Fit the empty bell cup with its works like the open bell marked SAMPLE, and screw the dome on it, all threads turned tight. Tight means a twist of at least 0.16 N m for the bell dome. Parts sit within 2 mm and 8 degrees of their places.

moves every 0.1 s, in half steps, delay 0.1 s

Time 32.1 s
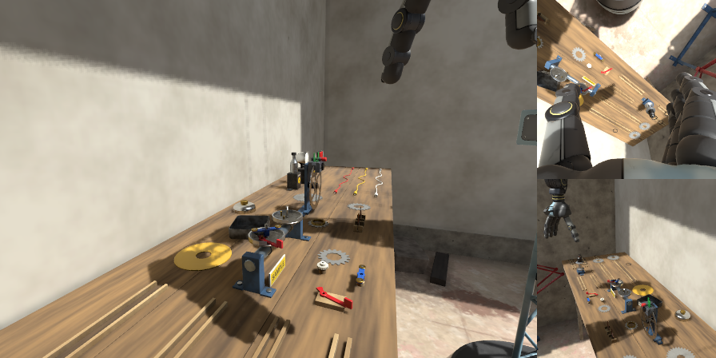C512 R549481330499600500524500403152t500408676i530590678m500590678r470590678e637354376

hold
R498504505
R491510512
R483518519
R475526526
R469534532
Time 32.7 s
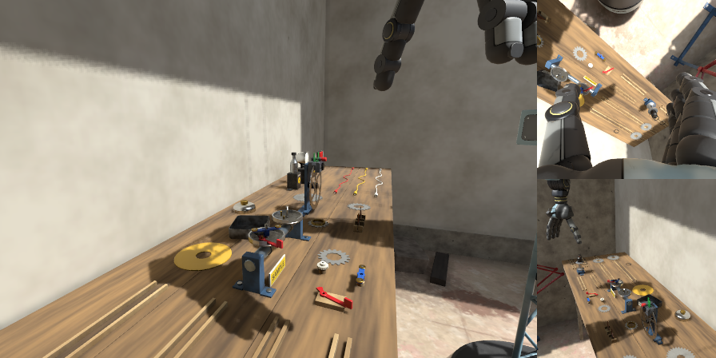C512 R546484333500600500524500403152t500408676i530590678m500590678r470590678e635355376

R463540539500498500500
R457546547
R450552552
R446560557
R441564561
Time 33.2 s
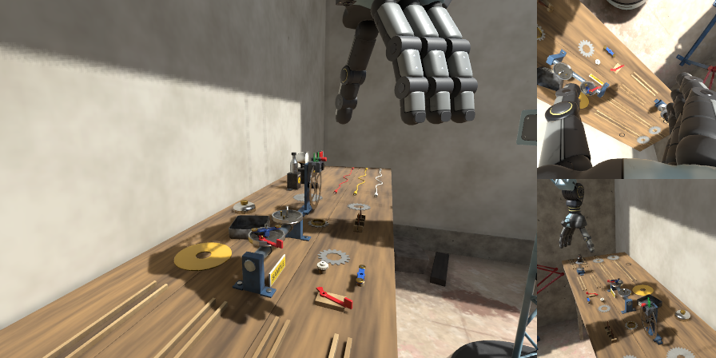C512 R534497345500600500525500403152t500408676i530590678m500590678r470590678e623360378

R442562563500498500500
R446558557
R454550550
R462542541
R468536535
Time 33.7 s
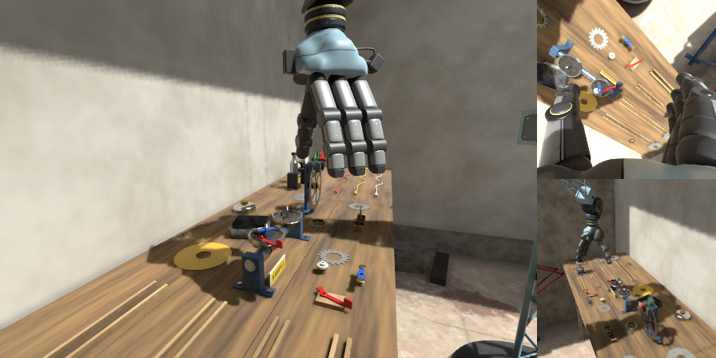C512 R520513360501600500526500403152t500408676i530590678m500590678r470590678e607370383

R474530528
R482522521
R486512514
R492506507
hold
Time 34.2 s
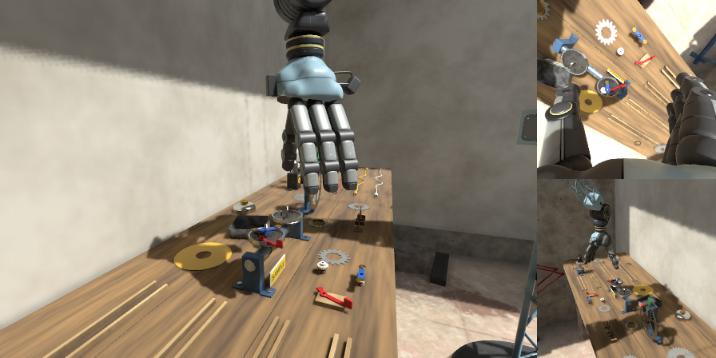C512 R514519366500600500526500403152t500408676i530590678m500590678r470590678e600375386

hold
R503500501
hold
hold
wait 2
R501500497500512500500t500502500i500498500m500498500r500498500
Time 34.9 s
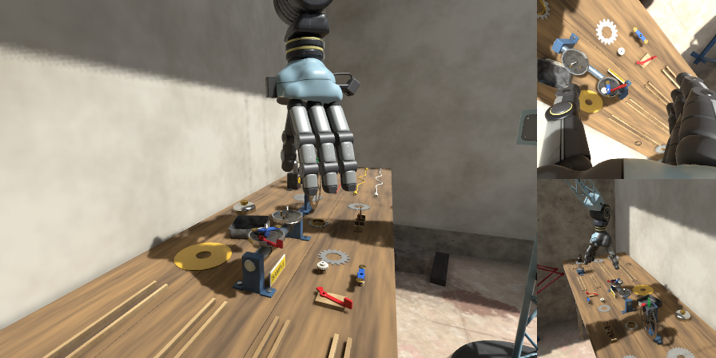C512 R514519367500600500526500403152t500408676i530590678m500590678r470590678e599375386

R505500496500530500500t500505500i500495500m500495500r500495500
R507500491500548500500t500508500i500492500m500492500r500492500
R507500489497562499500t500510500i500490500m500490500r500490500
R508500487497578499500t500510499i500490499m500490499r500490499
R510500486497590499500t500509499i500490499m500490499r500490499
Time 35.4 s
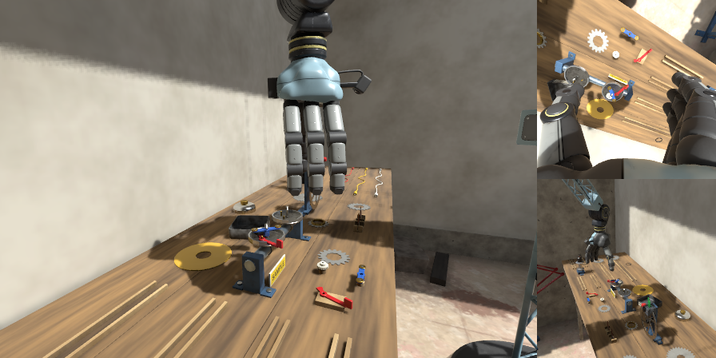C512 R515519365500600499492499400142t500416677i530581679m500581679r470581679e600375382

R513500483498594501500t500507500i500490500m500490500r500490500
R514500485498594501500t500506500i500490500m500490500r500490500
R514498485498592501500t500506500i500489500m500489500r500489500
R511498483496592501500t500507500i500488500m500488500r500488500e521494450
R512500485499592503500t500508499i500488500m500488500r500488500e522494448
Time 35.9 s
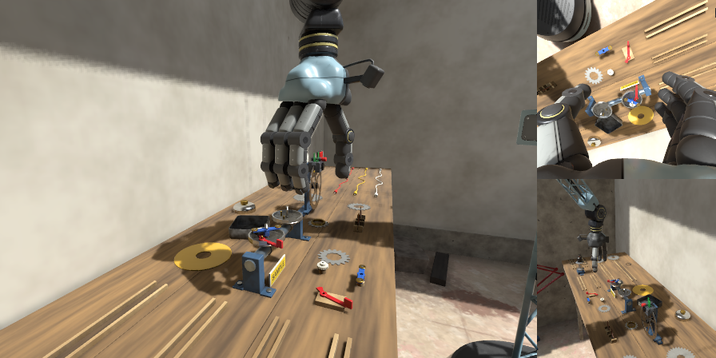C512 R518519361498600496418496443115t500427676i530565678m500565678r470565678e604373371

R511500483499592503500t500509499i500489500m500489500r500489500e522496450
R512500485499590503500t500509500i500489500m500489500r500489500
R514500485499588503500t500510500i500489500m500489500r500489500
R511498483501586504500t500510500i500488500m500488500r500488500
R511500483501584504500t500511500i500488500m500488500r500488500
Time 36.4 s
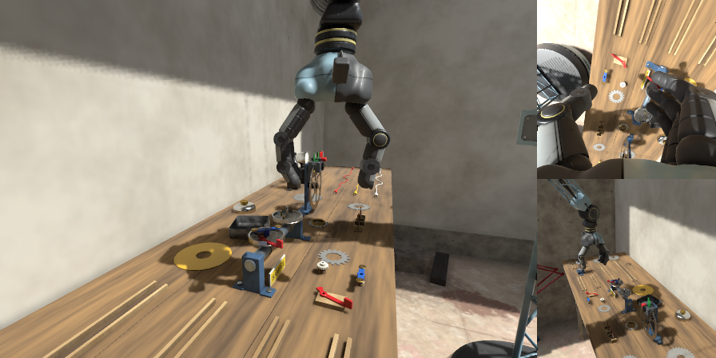C512 R521519356493600498404494526086t500439676i530548678m500548678r470548678e611372357

R511500483501586504500t500510500i500488500m500488500r500488500
R510500486501586504500t500511500i500488500m500488500r500488500
R509502484503586503500t500511500i500488500m500488500r500488500
R509508484503586501500t500512500i500488500m500488500r500488500
R509514482503586501500t500512500i500490500m500490500r500490500
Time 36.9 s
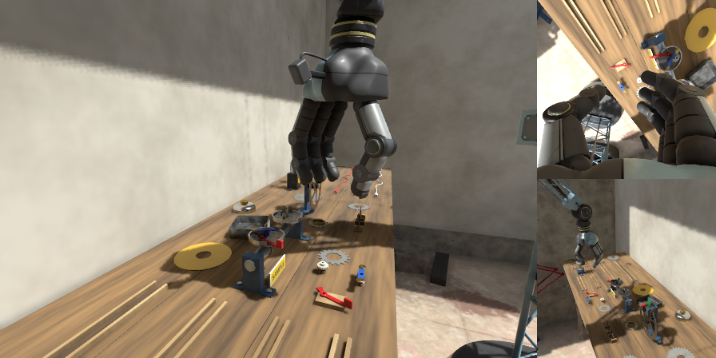C512 R524520352492600505454492588053t500454676i530530678m500530678r470530678e617375339

R510520486503586503500t500512500i500495500m500495500r500495500
R512534485505588502500t500512500i500496500m500496500r500496500e504556416
R511552483504590501500t500512500e493572413
R507572485504584501500t500505500i500499500m500499500r500499500
R505588490503568501500t500506498i500496499m500496499r500496499
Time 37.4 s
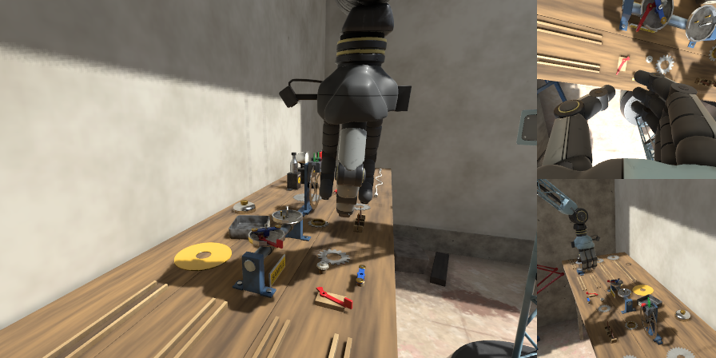C512 R527528348498599512535489593026t500470676i530520678m500520678r470520678e618389318

R506592494503548501500t500501500i500499500m500499500r500499500
R503584497500526500500t500504500r500501500
R501568497500512500500i500501500m500501500r500501500
R500550500t500502500i500499500m500499500r500499500
R501534502t500508497i500496498m500496498r500495498
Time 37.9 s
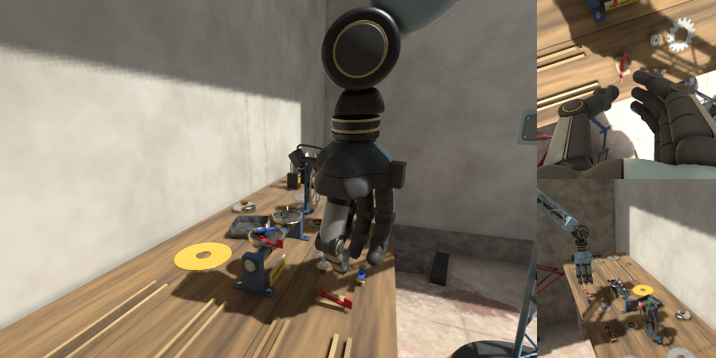C512 R528550346504599514569487572019t500476676i530519678m500519678r470519678e609407308

R503520501t500502500i500501500m500501500r500501500
R503512501
R500510500r500503501
R500512500
R500512500
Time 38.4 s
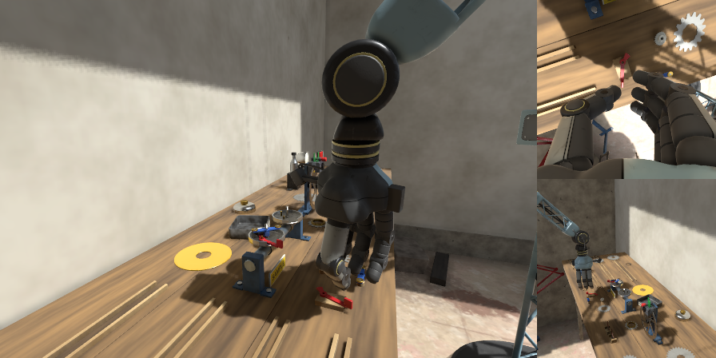C512 R529556346504599514569488571017t500479675i530519678m500519678r470519678e607410307

R500508500
R500504500
hold
hold
hold
hold
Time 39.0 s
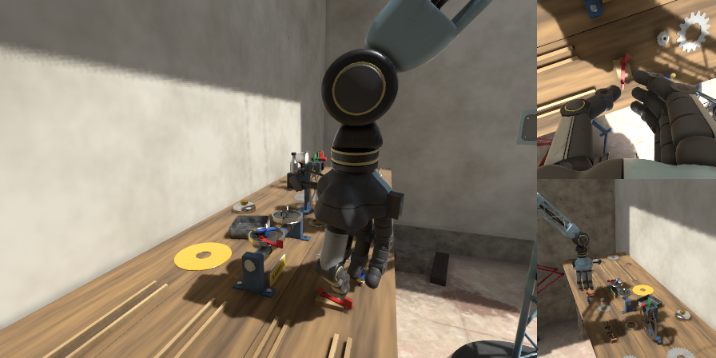C512 R528558346503599514569488572018t500478676i530519678m500519678r470519678e606411307

hold
R499498498
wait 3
R499510498
R501518496
R501524496
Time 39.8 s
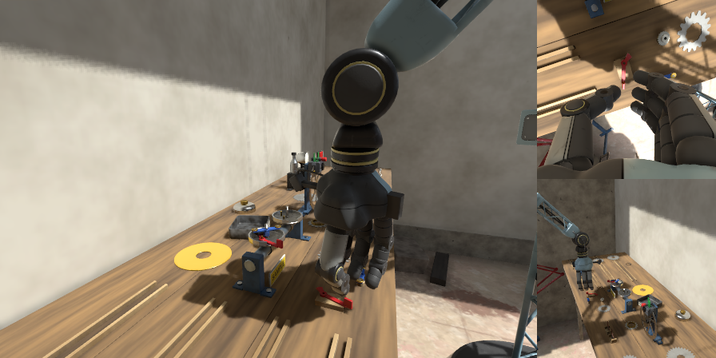C512 R528559345503599514569488572018t500478676i530519678m500519678r470519678e606412307

R501524496
R499522498
R500520500
R500518500
R500516500
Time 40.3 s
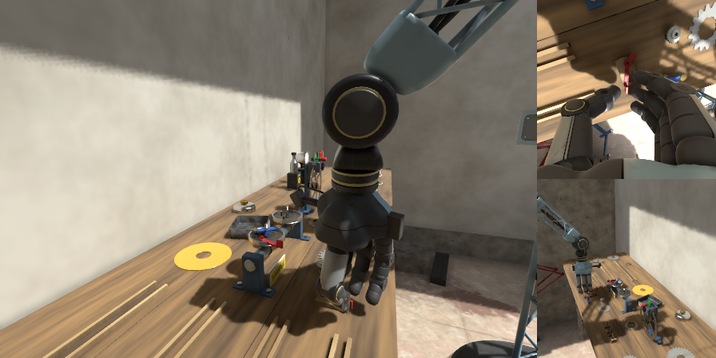C512 R528565344504599514569488571018t500478676i530519678m500519678r470519678e604416306

hold
hold
Rt500501500i500499500m500499500r500499500
Rt500504500i500496500m500496500r500496500
R500500500
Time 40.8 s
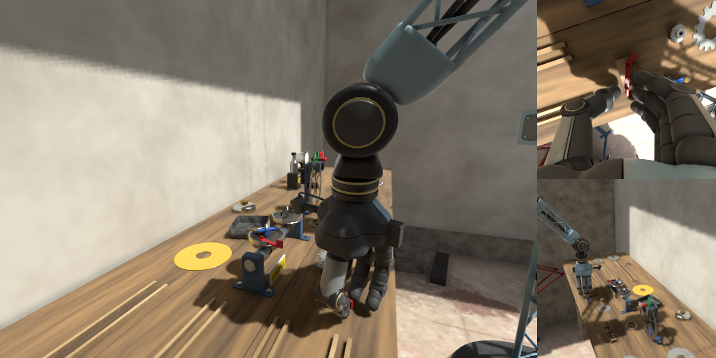C512 R528567344504599514569488572017t500478676i530519678m500519678r470519678e603417306

Rt500504500i500496500m500496500r500495500
Rt500504500i500496500m500496500r500495500
Rt500504500i500496500m500496500r500495500
Rt500504500i500496500m500496500r500495500
Rt500504500i500496500m500496500r500495500
